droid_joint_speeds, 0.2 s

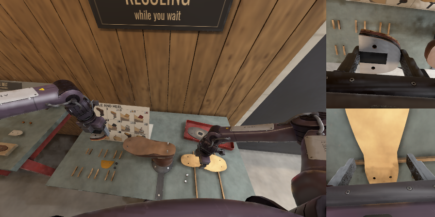R joints 77 53 -125 104 -47 -18 -125, 354 -258 60, 0 0 -100, -99 14 0, 95. L joints 117 56 -130 106 -69 9 -55, 460 309 278, 0 0 -100, -18 -98 0, 71. Torso joints 850. Base. Camera 135 -6 800, 68 -5 -74, -7 -100 0

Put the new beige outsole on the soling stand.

[-0.23, -0.17, -0.02, -0.32, 0.23, 0.06, -0.13, 0.13, 0.00, 0.00, 0.00, 0.00, 0.00, 0.00, 0.00, 0.45, 0.000, 0.000, 0.000, 0.00]
